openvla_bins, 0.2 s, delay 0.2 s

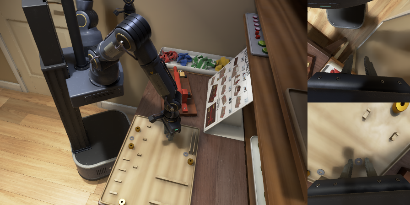R 69 152 1025, -3 71 70, -42 -65 64, 32. L -147 -441 1392, -3 71 70, -40 -65 64, 30. Base. Camera 1601, 3 -71 -70

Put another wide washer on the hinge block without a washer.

128 128 128 128 128 128 8 128 128 128 128 128 128 70 128 128 128
